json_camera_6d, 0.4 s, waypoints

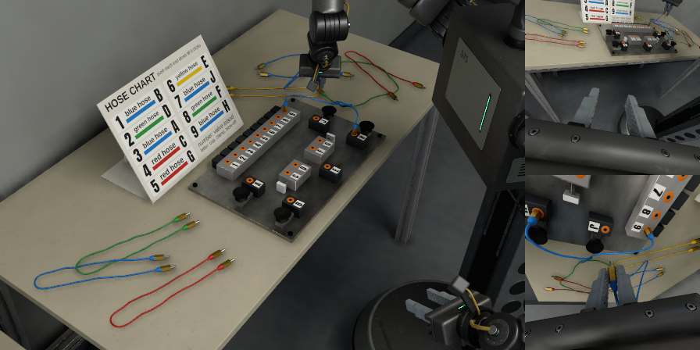R 157 -261 1871, 2 36 93, -100 -6 4, 13. L 298 233 1217, -44 -13 89, 86 -33 38, 40. Base. Camera 1232, 1 -74 -67
{"right": {"position": [0.157, -0.261, 1.871], "rotation": [-0.067, 0.933, -0.353, -0.998, -0.057, 0.040], "gripper": 0.013}, "left": {"position": [0.298, 0.233, 1.217], "rotation": [-0.238, -0.936, -0.260, 0.864, -0.326, 0.384], "gripper": 0.040}, "base": [0.000, 0.000, 0.000]}

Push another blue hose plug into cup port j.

{"right": {"position": [0.162, -0.208, 1.923], "rotation": [-0.082, 0.947, -0.311, -0.996, -0.068, 0.054], "gripper": 0.000}, "left": {"position": [0.297, 0.232, 1.218], "rotation": [-0.239, -0.936, -0.259, 0.864, -0.326, 0.384], "gripper": 0.040}, "base": [0.000, 0.000, 0.001]}
